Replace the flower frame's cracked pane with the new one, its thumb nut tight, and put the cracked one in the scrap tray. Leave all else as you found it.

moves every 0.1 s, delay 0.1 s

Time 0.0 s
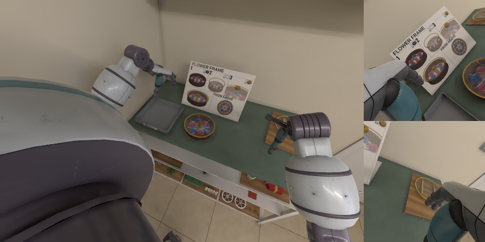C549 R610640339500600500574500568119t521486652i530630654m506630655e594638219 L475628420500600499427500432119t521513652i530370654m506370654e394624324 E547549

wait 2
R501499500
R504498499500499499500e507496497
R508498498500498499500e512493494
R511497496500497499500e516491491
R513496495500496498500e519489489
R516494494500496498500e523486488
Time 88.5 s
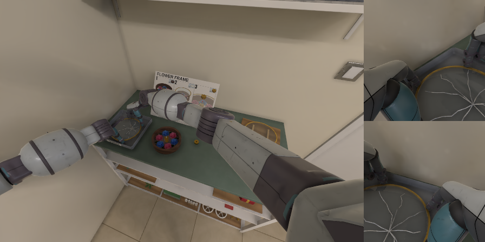C548 R420679415488598485418499557076t522489652i522617656m508554593e528599334 L398679383514597519582499442084t516514651i521373653m508446591e352596262 E491548

Rt504506502
hold
Ri501491502
Rt504507503i501490502 Lt503498501
R499501499t504504501i501493501 L501504501t501500500
R500500500t505502500i502497500 L500503500t500501500i500499500
R501501501i502498500 L499502498
R501500503i501499500 L498501496t501501500i500498500
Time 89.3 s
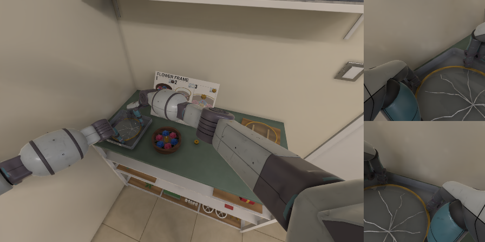C548 R421679415488598485418499557077t522489652i522617656m508554593e528599334 L398679383514597520582500442085t515515651i521372653m508446591e352596262 E491548

R502500504 L497501496t501501500i500498500
R503500504t501501500i499500500 L497501496t500505498i500496498
R502500503t497497500 L497500497500500501500t502503499m500500501
R501500502t496496500 L498500498t503500500i500498499
Ri499501500 Lt505497502i501501501m500500502
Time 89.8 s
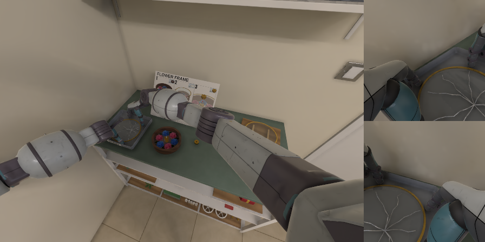C548 R422679416488598485418499557075t525490652i523617656m508554593e528599334 L397678381514597520582500443091t517519650i521368651m508446591e351596260 E491548

Ri499505499 Lt503496502i501502502
Ri499510498
Ri499510497 Lt500498501i500502501
Ri500507498 Lt500498501
hold
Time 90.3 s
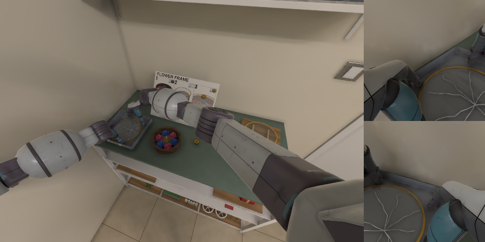C548 R422679416488598485418499557083t522487652i522626654m508554593e528598334 L397678381513597520582500443087t521515651i522371653m508446593e351596260 E491548

hold
hold
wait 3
R500498500 L500498500
R500494500 L500494500t500498501
R500488500 L500488500t500499500
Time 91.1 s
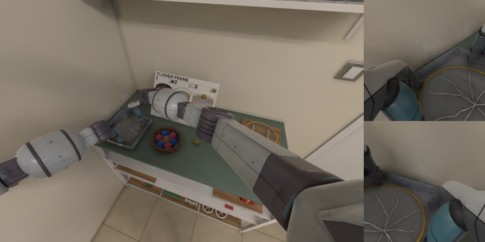C548 R422679416488598485418499558085t522487652i522629653m508554593e528598334 L397678381513597520582500443085t522514652i522370653m508446593e351596260 E491548

R500483500e509492506 L501483500
R501477500e512489508 L500476500t500501500
R501471500e513487509 L499471500
R501463500 L499464499
R502459501 L499459499e491482499
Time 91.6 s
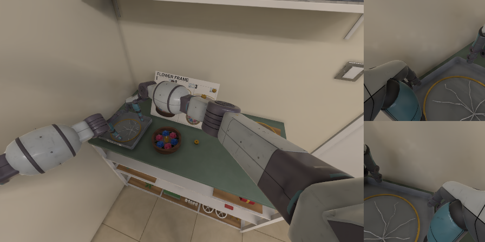C548 R422666417488598485418499557085t522487652i522629653m508554593e533594338 L397666381513597520582501443085t522514652i522370653m508446593e349592259 E491548

R501458501 L500458498e491481500
R501461501 L499460499e493483500
R501471501 L499471500e495488500
R500480501 L499480500
R501493500 L500492499
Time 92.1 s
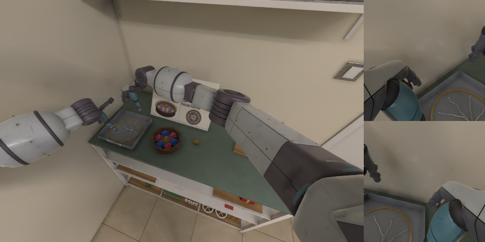C548 R422647418488598485418499558085t522487652i522629653m508554593e540586342 L396646380513597520582501443086t521514652i522370653m508446593e345583259 E491548

hold
hold
hold
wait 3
B499499499
B497496498
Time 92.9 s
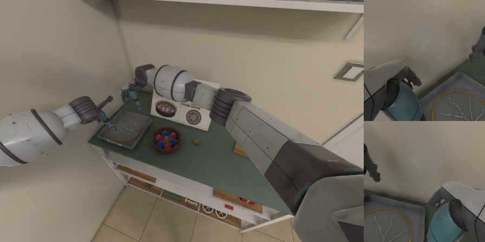C548 R423646417488598485418499557085t522487652i522629653m508554593e540585343 L396645380513597520582501443086t521514652i522370653m508446593e344582258 E491548

R500500500 B495490496
B492483494
B489478492
B486473490
B484469488
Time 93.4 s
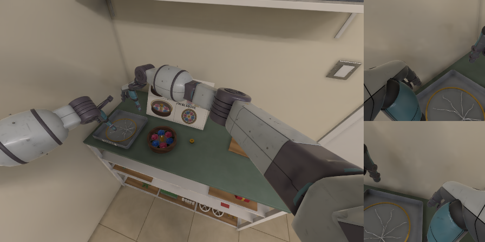C548 R423646417488598485418499557085t522487652i522629653m508554593e541585342 L396645380514597520582500443086t521514652i522370653m508446593e345582258 E491548

B482466487
B481465487
B481464487
B481464486
B481465486
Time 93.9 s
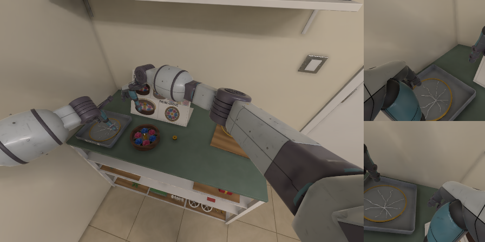C548 R422646417488598485418499557085t522487652i522629653m508554593e540585343 L396645380513597520582501443086t521514652i522370653m508446593e344582258 E491548

R500500500 B482467487
B484469489
B486473490
B489478492
B491484493
